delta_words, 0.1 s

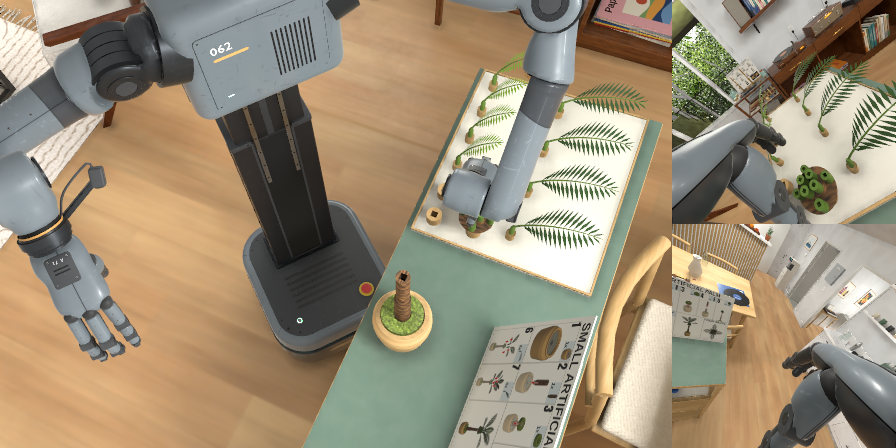R -385 861 309, 0 100 0, 43 0 -90, 96, tips 17 -13 122, 29 106 123, 6 107 125, -18 107 121. L 194 1228 657, 0 100 1, -38 1 -92, 96, tips 17 11 122, 29 -104 124, 6 -105 125, -13 -40 66. Base. Camera 1417, -7 89 44, 100 8 0

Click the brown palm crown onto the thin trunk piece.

R left 1 near 1t500500500 L right 2 down 16 away 4 tipnear 1 cw 3t500500500i500500500m500500500r500500500 B500500500
